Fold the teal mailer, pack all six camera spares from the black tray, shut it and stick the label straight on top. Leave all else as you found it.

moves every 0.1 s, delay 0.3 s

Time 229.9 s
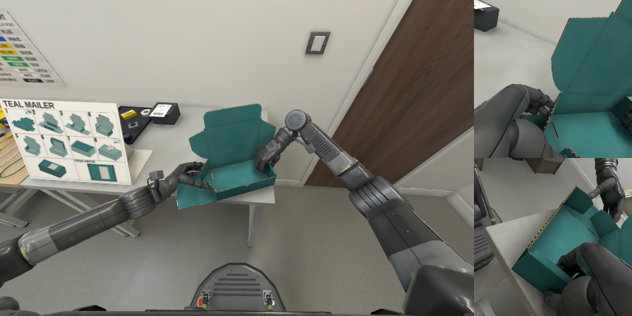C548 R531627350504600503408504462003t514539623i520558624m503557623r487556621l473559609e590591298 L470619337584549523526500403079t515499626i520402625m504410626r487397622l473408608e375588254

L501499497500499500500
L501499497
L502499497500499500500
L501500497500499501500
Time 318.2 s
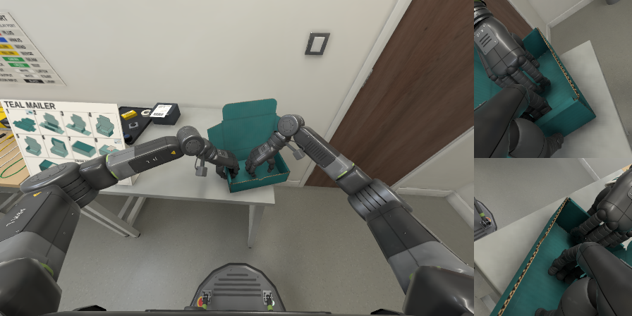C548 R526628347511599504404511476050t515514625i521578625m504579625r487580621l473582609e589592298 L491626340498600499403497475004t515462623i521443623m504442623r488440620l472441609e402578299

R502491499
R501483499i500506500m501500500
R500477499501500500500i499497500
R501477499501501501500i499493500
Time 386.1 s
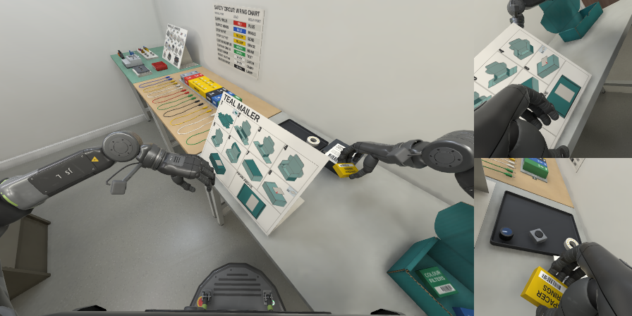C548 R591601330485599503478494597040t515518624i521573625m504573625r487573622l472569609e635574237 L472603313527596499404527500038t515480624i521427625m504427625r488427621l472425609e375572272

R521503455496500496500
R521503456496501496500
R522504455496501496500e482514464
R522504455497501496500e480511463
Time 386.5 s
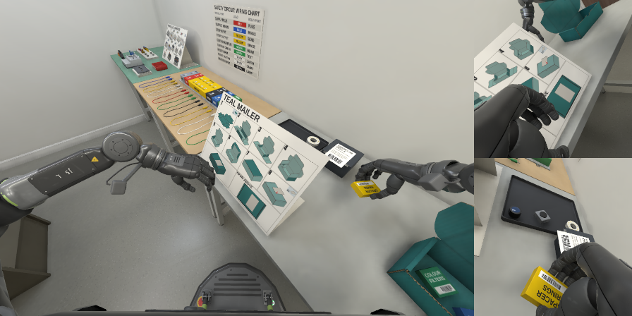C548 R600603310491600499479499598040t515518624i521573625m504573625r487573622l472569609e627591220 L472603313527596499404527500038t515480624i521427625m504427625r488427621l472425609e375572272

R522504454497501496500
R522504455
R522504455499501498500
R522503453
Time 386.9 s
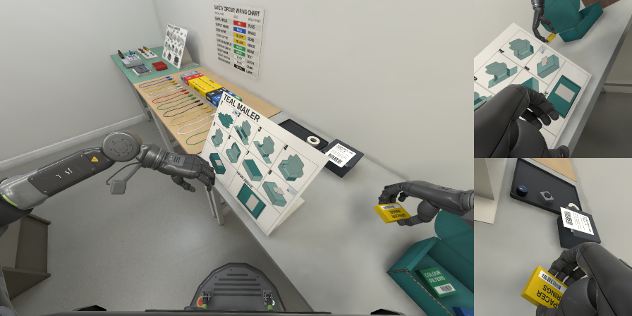C548 R608604294496600496480503598040t515518624i521573625m504573625r487573622l472569609e621595209 L472603313527596499404527500038t515480624i521427625m504427625r488427621l472425609e375572272

R522502451501501499500e469507467
R523502448502501499500e468503466
R524502447502502499500
R524502450502502499500
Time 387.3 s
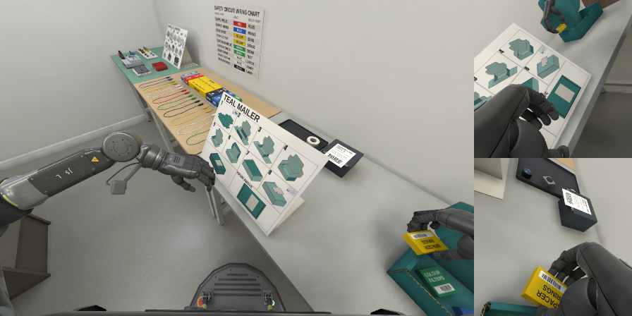C548 R618605274499600496482504598040t515518624i521573625m504573625r487573622l472569609e607601193 L472603313527596499404527500038t515480624i521427625m504427625r488427621l472425609e375572272

R522503454502502499500
R520504460502501499500
R517505466
R513511475
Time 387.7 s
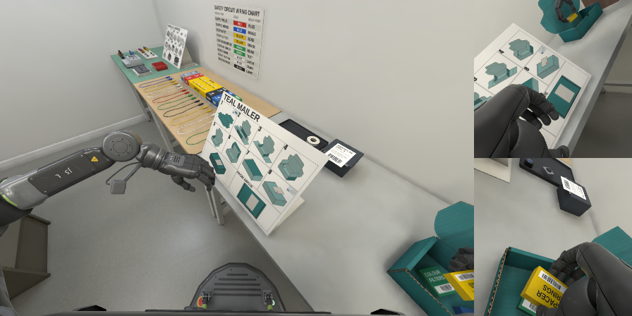C548 R627606256500600499484501599040t515518624i521573625m504573625r487573622l472569609e598602185 L472603313527596499404527500038t515480624i521427625m504427625r488427621l472425609e375572272

R509520483
R505526491
R502526497500500500500
R500522501
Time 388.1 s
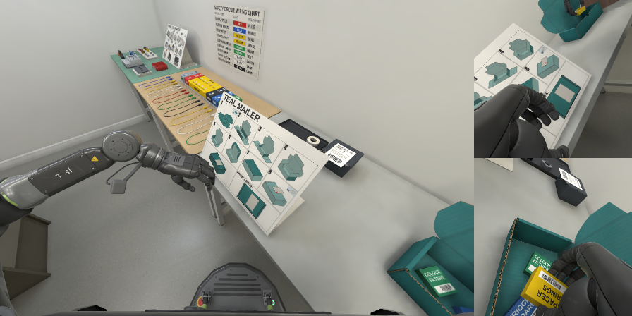C548 R634609241501600501485499599040t515518624i521573625m504573625r487573622l472569609e590603180 L472603314527596499404527500038t515480624i521427625m504427625r488427621l472425609e375572273

R500518502
R500512501
hold
hold
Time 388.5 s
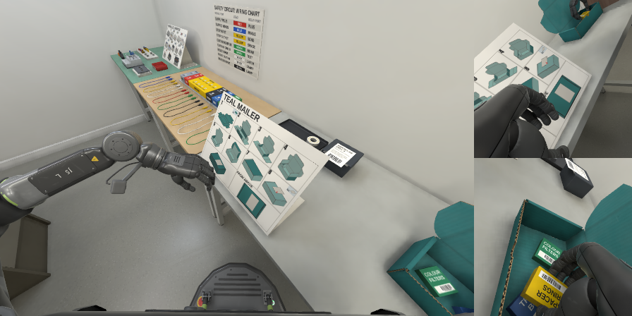C548 R635619239501600501485499599040t515518624i521573625m504573625r487573622l472569609e585606180 L472603314527596499404527500038t515480624i521427625m504427625r488427621l472425609e375572272

R499499501t499515497r501497499
hold
hold
hold
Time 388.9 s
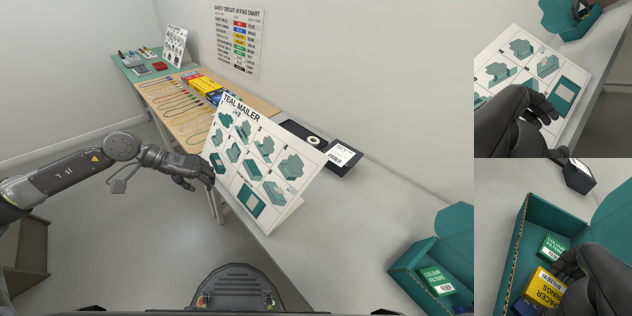C548 R635622239501600501485499599040t515518624i521573625m504573625r488573622l472569609e585606180 L472603314527596499404527500038t515480624i521427625m504427625r488427621l472425609e375572272

R499499502
R499499503
hold
hold
hold
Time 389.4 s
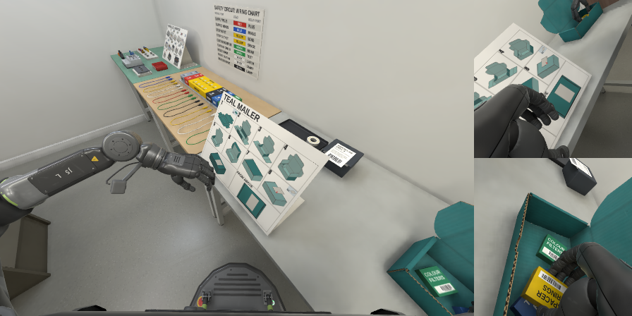C548 R635622239501600501485499599040t515518624i521573625m504573625r488573621l472569609e585606180 L472603314527596499404527500038t515480624i521427625m504427625r488427621l472425609e375572272

Rt500511498i499494499m500497499r500499500
Rt500503500i500498500m500499500
Rt500499500i500501500m500501500r500501500l500501500
Rt500499500i500501500m500502500r500501500l500502500
Rt500499500i500502500m500502500r500502500l500503500
Rt500498500i500503500m500503500r500503500l500503500
Rt500494500i500507500m500506500r500507500l500508500
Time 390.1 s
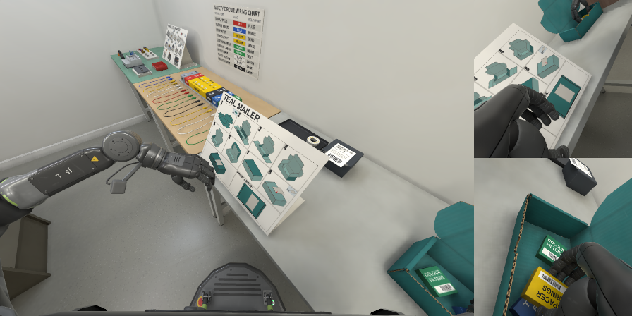C548 R635622240501600501485499599042t515517624i521574626m504574625r488573621l472569609e585606181 L472603314527596499404527500038t515480624i521427625m504427625r488427621l472425609e375572272

R500500501t500493500i500509500m500508500r500509500l501512500
Rt500495500
Ri500503500m500504500r500504500
Rl500503500
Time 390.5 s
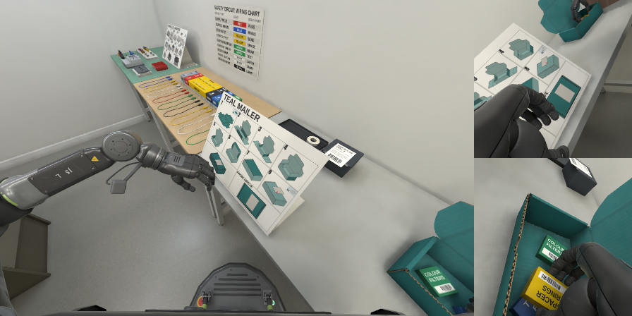C548 R635622240501600501485499599049t515514624i521578626m504578625r488577622l472574609e585606181 L472603314527596499404527500038t515480624i521427625m504427625r488427621l472425609e375572272

hold
Rl499502500
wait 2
R500492501
R499484501
R499478501
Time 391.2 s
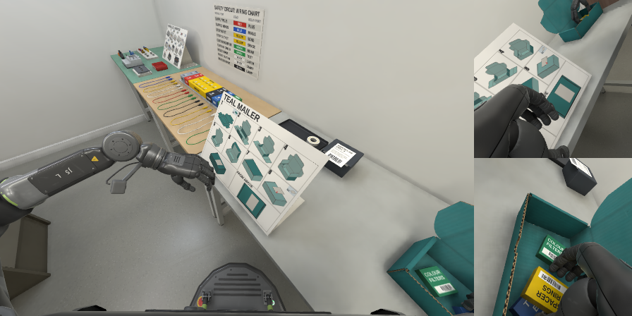C548 R635622240501600501485499599061t515509624i521584626m504584625r488584622l472586609e585606181 L472603314527596499404527500038t515480624i521427625m504427625r488427621l472425609e375572272

R499476501
R498476501
R497477503e509487494
R495482505e507486492
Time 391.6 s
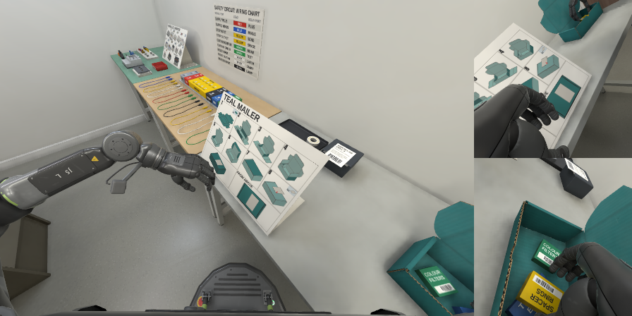C548 R635615240501600501485499599061t515509624i521584626m504584625r488584622l472586609e588604180 L472603314527596499404527500038t515480624i521427625m504427625r488427621l472425609e375572272

R493488510500499500500e506487492
R489493519500496500500
R485494529500494500500
R480495539500492500500
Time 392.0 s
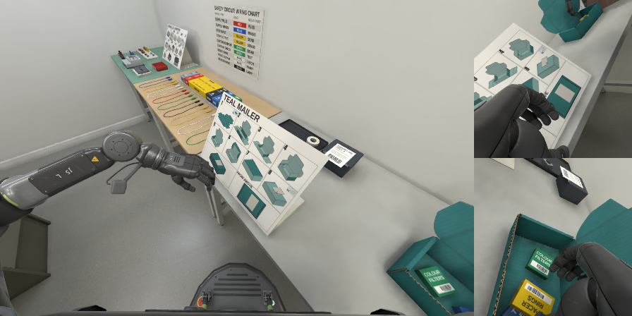C548 R634608241501600501485499599061t515509624i521584626m504584625r488584622l472586609e590600178 L472603314527596499404527500038t515480624i521427625m504427625r488427621l472425609e375572272

R476497545499490500500t500503500i500498500m500498500r500498500l500498500
R473498550499489500500t500504500i500499500m500499500
R472498552500488500500t500509500i500496500m500498500
R472498552501488501500t500501500i500499500m500499500
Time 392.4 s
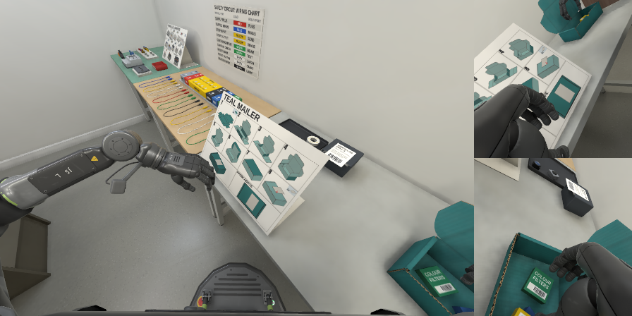C548 R627606253501600501476499597061t515509624i521584626m504584625r488584622l472586609e596598179 L472603314527596499404527500038t515480624i521427625m504427625r488427621l472425609e375572273

R473498550501489501500
R474498548501491500500
R475498545502492500500t500499500i500499500m500498500r500498500l500499500
R475498544503492500500t500504500i500498500m500499500
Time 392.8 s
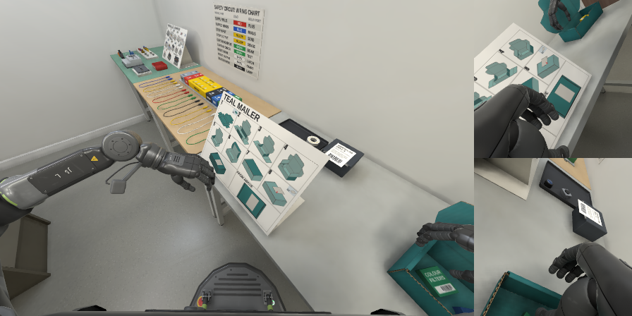C548 R615605275500600500459500591054t515513624i521582626m504583625r488583622l472584609e611596192 L472603313527596499404527500038t515480624i521427625m504427625r488427621l472425609e375572272

R474498544505492501500t500501500m500498500
R474499544506493501500t500505500i500498500
R475499544507493502500t500501500i500498500m500497500r499498500l500498500
R475499544508493502500t500504500m500499500
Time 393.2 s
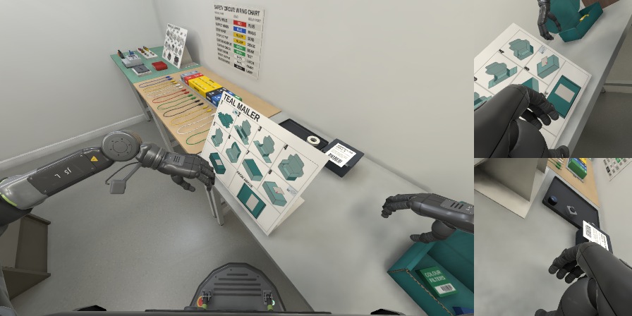C548 R605605292500600503449497586051t515515624i521580626m504581625r488581622l472583609e622592205 L472603313527596499404527500038t515480624i521427625m504427625r488427621l472425609e375572272

R475499544509494502500t500499500m500498500
R474499544509494502500m500499500
R473499544509493502500e516476533
R473499542509493502500
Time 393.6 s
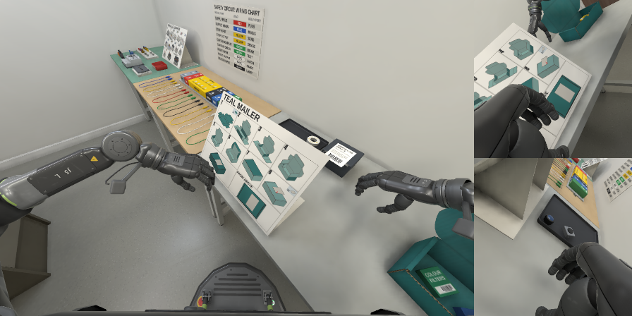C548 R595605309497599512441489580047t515517624i521579626m504579625r487579622l472582609e629587217 L472603313527596499404527500038t515480624i521427625m504427625r488427621l472425609e375572272

R475498539508493501500
R478499533507493501500
R482499527506494501500
R484499524505495501500e499501525
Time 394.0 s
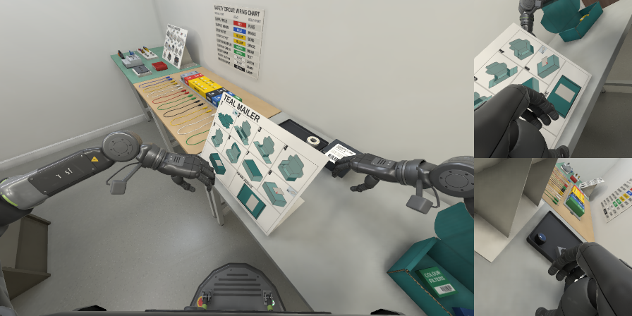C548 R584606326494597522434480572048t515515624i521579626m504578625r487579622l472581609e635576231 L472603313527596499404527500038t515480624i521427625m504427625r488427621l472425609e375572272

R482498526505494501500
R478499528504491501500
R477501528502490499500
R477502526499489498500
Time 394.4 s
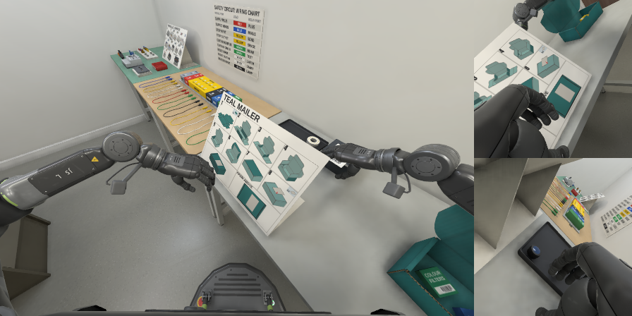C548 R577605336491596527429475565048t515515624i521579626m504578625r487579622l472581609e635574242 L472603313527596499404527500038t515480624i521427625m504427625r488427621l472425609e375572272

R476504524497487497500
R476507523496485496500
R477510522495484495500
R477512521494484494500
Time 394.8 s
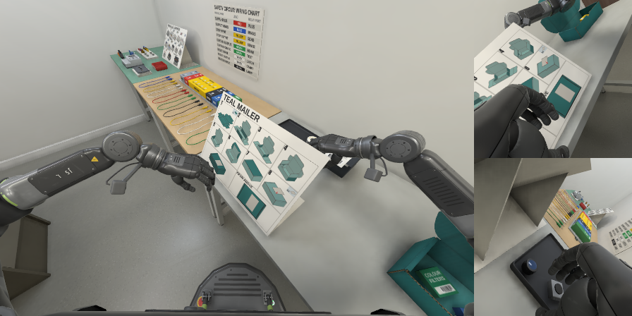C548 R568607346489596525419477553048t515515624i521579626m504578625r487579622l472581609e627586259 L472603313527596499404527500038t515480624i521427625m504427625r488427621l472425609e375572272

R478512519493484494500
R479512517492485494500
R481512515493486494500
R483512512493486495500
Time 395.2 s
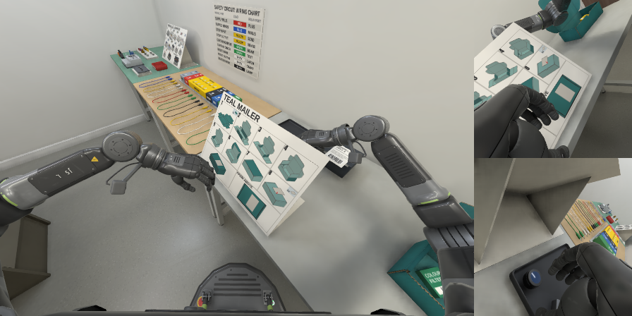C548 R559611354492599514407487535048t515515624i521579626m504578625r487579622l472581609e616590276 L472603313527596499404527500038t515480624i521427625m504427625r488427621l472425609e375572272

R487510509495489496500
R491507506496492497500
R495503502498495497500
R498499500499498499500
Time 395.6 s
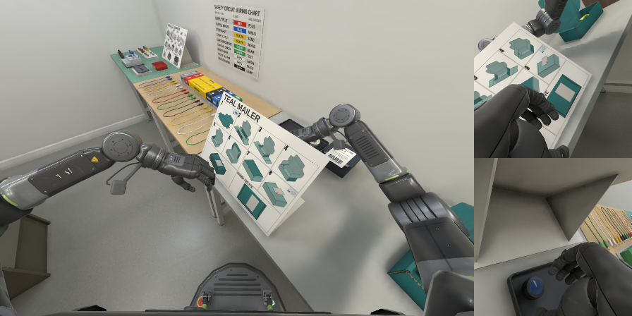C548 R553616359497600504402496520048t515515624i521579626m504578625r487579622l472581609e607589286 L472603313527596499404527500038t515480624i521427625m504427625r488427621l472425609e375572271

R500499499
hold
hold
hold
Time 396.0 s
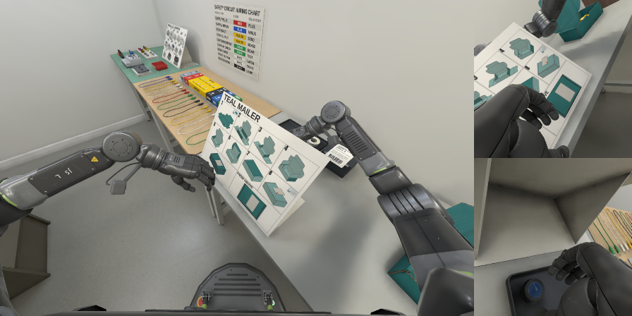C548 R552617360499600501401499514048t515515624i521579626m504578625r487579622l472581609e603588291 L472603313527596499404527500038t515480624i521427625m504427625r488427621l472425609e375572271

hold
R500498497
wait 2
R501499499
hold
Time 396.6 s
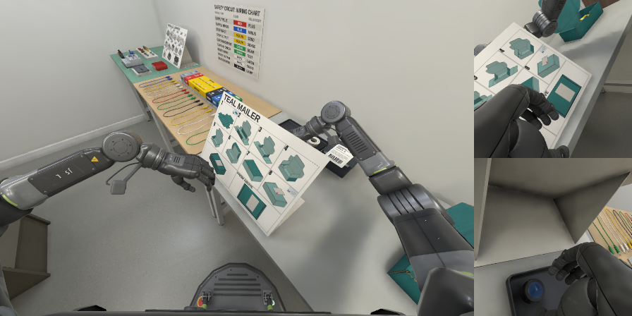C548 R552617359499600501401499514048t515515624i521579626m504578625r487579622l472581609e603588291 L472603313527596499404527500038t515480624i521427625m504427625r488427621l472425609e375572271

Ri500499500m500499500l500499500
R500503499t500503500i500498500r500498500l500497500
R499510499t501508499i500496499m500498499
R499515498t500503500i500498500m500499500
R499515498t500499500
R499512498
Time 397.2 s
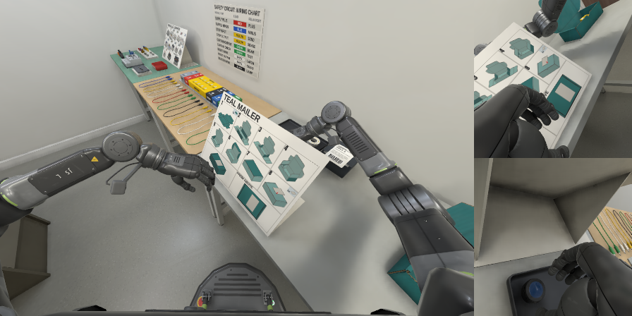C548 R552618360499600501401499514046t515517624i521577626m504578625r487578622l472579609e603589291 L472603313527596499404527500038t515480624i521427625m504427625r488427621l472425609e375572271

R499508497
R499504495
R500502495
R500500496
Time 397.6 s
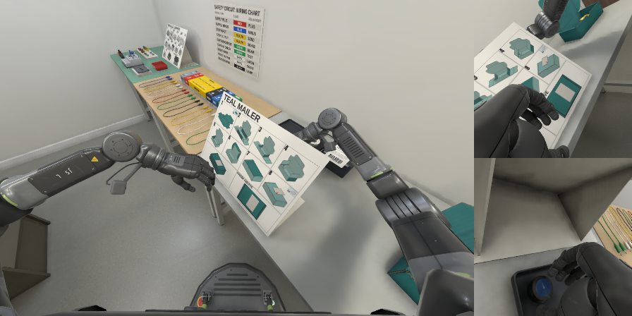C548 R551624359499600501401499514043t515518624i521576626m504577625r487577622l472579609e602590290 L472603313527596499404527500038t515480624i521427625m504427625r488427621l472425609e375572271

hold
hold
Ri500499500m500499500l500499500
Rt500505500i500494500m500495500r500495500l500494500
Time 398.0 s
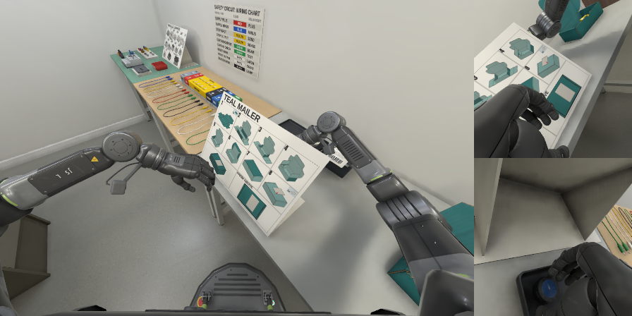C548 R551625358499600501401499514044t515518624i521576626m504577625r487577622l472579609e603591289 L472603313527596499404527500038t515480624i521427625m504427625r488427621l472425609e375572271

Rm500495500
Ri500494500m500495500r500495500l500494500
Rt500504500i500494500m500495500r500495500l500494500
Rt500499500i500499500m500495500r500495500l501495500
Rm500495500r500495500l501495500
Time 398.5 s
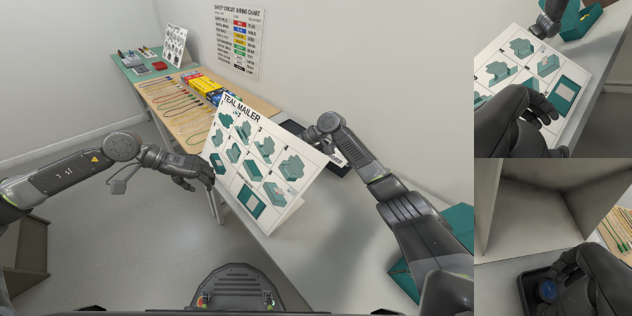C548 R551625358499600501401499514035t515521624i521571626m504572625r487572622l472573609e603591289 L472603313527596499404527500038t515480624i521427625m504427625r488427621l472425609e375572271

Rm500495500r500495500l500495500
Rm500495500r500495500l500495500
Rt500504499i500497499m500500499r500495500l500498500
Rt500509499i500495499m500500499
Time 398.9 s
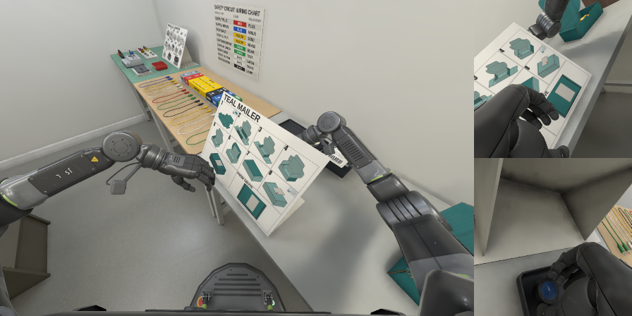C548 R551625358499600501401499514033t515520624i521570626m504566626r487567622l473567609e603591289 L472603313527596499404527500038t515480624i521427625m504427625r488427621l472425609e375572271

Ri500495499
R500498499t501509499i500495499m500498499
R500493501t501510498i500493499m500497499
R501487502
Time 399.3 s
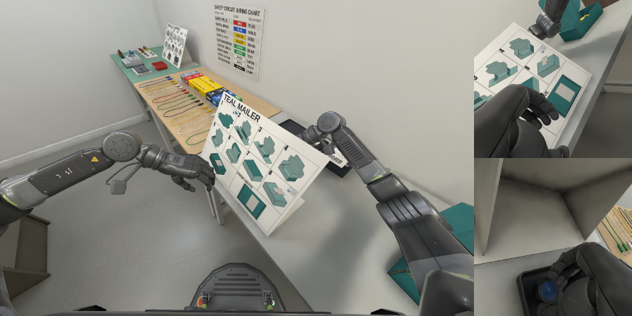C548 R551625358499600501401499514031t515522624i521569625m504566625r487561622l473564609e603591289 L472603313527596499404527500038t515480624i521427625m504427625r488427621l472425609e375572271

R501481502t501510498i500492498m500496499r500499500l500499500
R502479500
R505477496502502501500
R510476490503504503500
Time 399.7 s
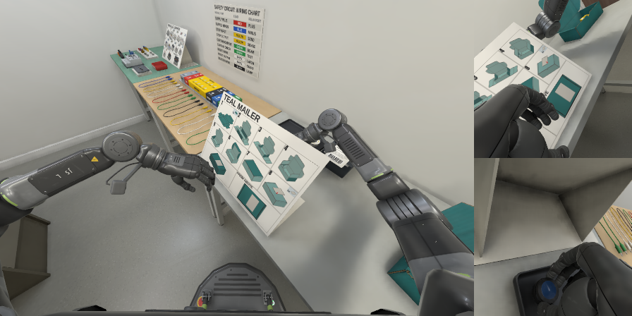C548 R551621359499600501401499514029t515523624i521569626m504565625r487561622l472563609e603590290 L472603313527596499404527500038t515480624i521427625m504427625r488427621l472425609e375572271

R520476479506507506500t501512497i499492498
R529477469508511509500t501514497i499491498
R537479461509514510500t501515497i499490498m501496499
R540482458508514510500
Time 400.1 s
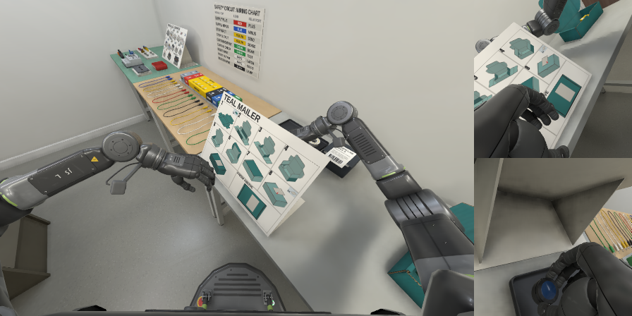C548 R554614356497600504402496518029t515522624i521568625m504565625r487560622l472563609e606588288 L472603313527596499404527500038t515480624i521427625m504427625r488427621l472425609e375572271

R537488460505513507500
R532493463502511504500e534472440
R527497466500510501500
R525499468499509500500e525449451
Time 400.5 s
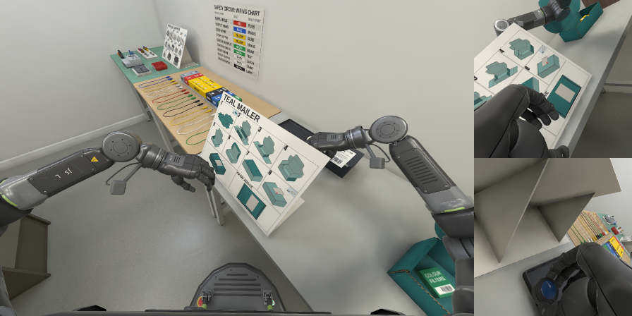C548 R567606343486597518408480534029t515523624i521568626m504565625r487560622l472563609e623588266 L472603313527596499404527500038t515480624i521427625m504427625r488427621l472425609e375572272

R520499474499508500500e518449461
R513499480499506499500e510463473
R507500484498504499500e503491480
R508499484498504499500t501512498e498511480
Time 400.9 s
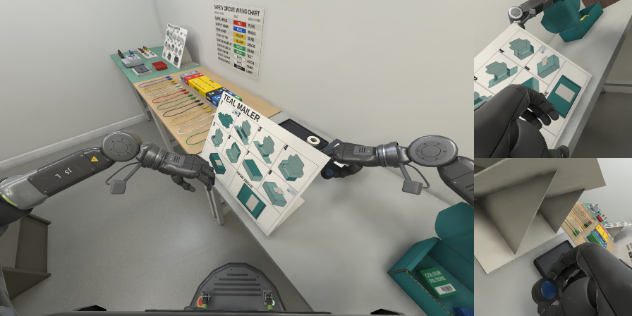C548 R579605329487597520414478546029t515523624i521568626m504565625r487560622l472563609e635573244 L472603313527596499404527500038t515480624i521427625m504427625r488427621l472425609e375572272

R510499484499504500500t501511498i500491498m500496499e494524479
R514499477499506499500
R519499468498508499500t501513497
R523500459497510498500t501515497i499490498
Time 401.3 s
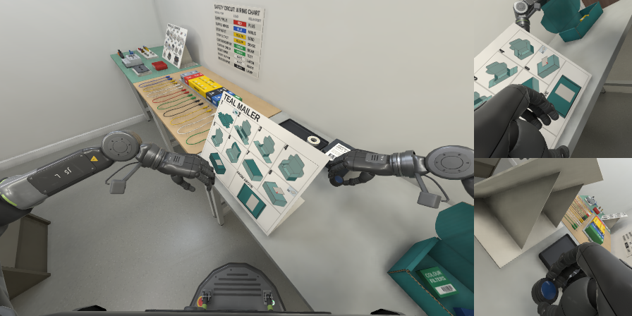C548 R583605322489597520417480552029t515523624i521568626m504565625r487560622l472563609e637570232 L472603313527596499404527500038t515480624i521427625m504427625r488427621l472425609e375572272

R523500457497511498500
R521500457496510497500t502515497i499490497
R520500458496509498500
R521500459496507498500
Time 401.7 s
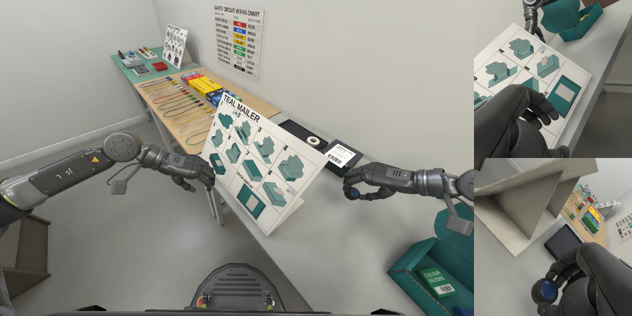C548 R590605310492598519423482561029t515523624i521568626m504565625r487560622l472563609e631583220 L472603313527596499404527500038t515480624i521427625m504427625r488427621l472425609e375572272

R521500459496506498500
R520499459495505498500
R521499458495504498500e480503470
R521500458495502498500e480501472
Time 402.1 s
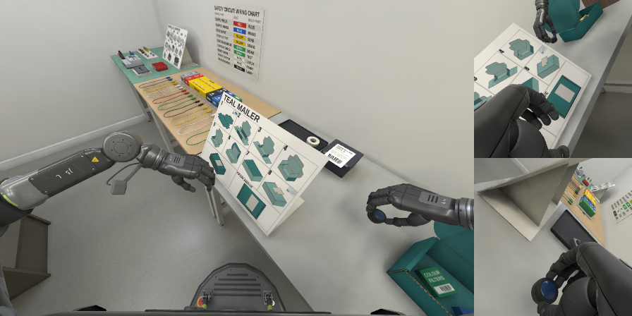C548 R600605291497599516431487572028t515523624i521568626m504565625r487560622l472563609e619594201 L472603313527596499404527500038t515480624i521427625m504427625r488427621l472425609e375572272

R522501457495501499500e480500474
R522502456495499500500e481498476
R523504454494498500500
R521505457494497500500
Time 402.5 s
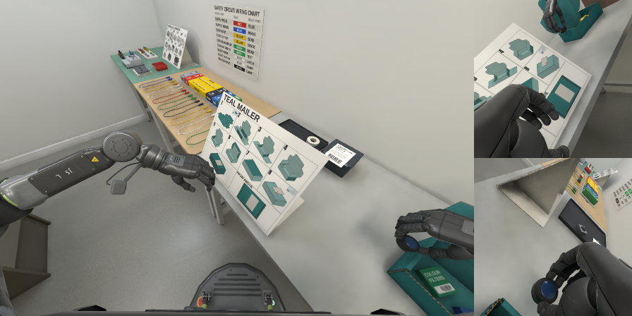C548 R609605274500600510435493575028t515523624i521568626m504565625r487560622l472563609e610595190 L472603313527596499404527500038t515480624i521427625m504427625r488427621l472425609e375572272

R517505465495497500500
R511504478
R505502491498498500500
hold
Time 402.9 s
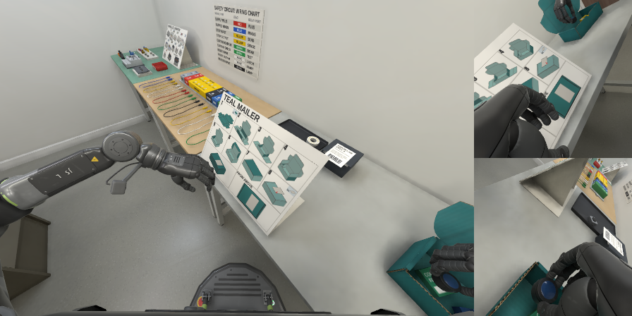C548 R618607256500600503433498574028t515523624i521568626m504565625r487560622l472563609e604593182 L472603314527596499404527500038t515480624i521427625m504427625r488427621l472425609e375572272

hold
hold
Rt500514497
R499499502
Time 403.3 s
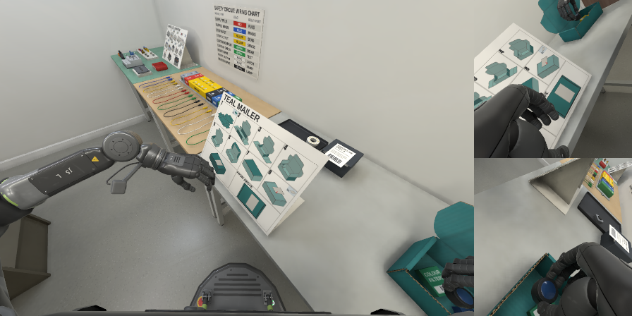C548 R619608254500600502431499573028t515523624i521568626m504565625r487560622l472563609e603593181 L472603314527596499404527500038t515480624i521427625m504427625r488427621l472425609e375572272

R499499503
hold
hold
hold
R500507501
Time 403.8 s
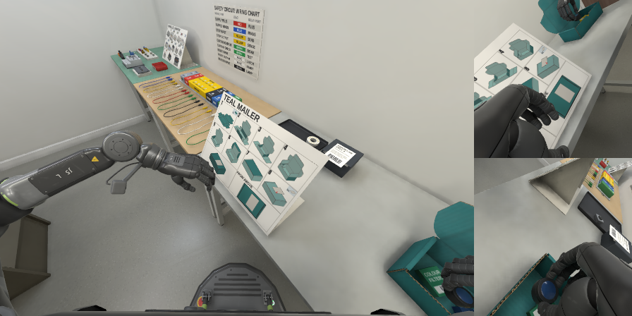C548 R619608254500600502431499573028t515523624i521568626m504565625r487560622l472563609e603593181 L472603314527596499404527500038t515480624i521427625m504427625r488427621l472425609e375572272

R500515501
R500523501
R500526501
R500527501
R500526501
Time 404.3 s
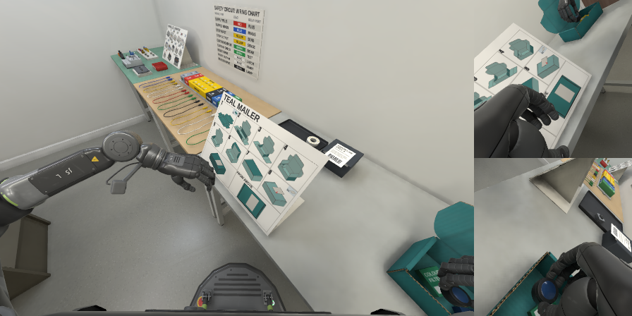C548 R619611254500600502431499573028t515523624i521568626m504565625r487560622l472563609e602594181 L472603314527596499404527500038t515480624i521427625m504427625r488427621l472425609e375572272

R500522501
R499517500
R499509500
Rt501510498i500492498m500497499
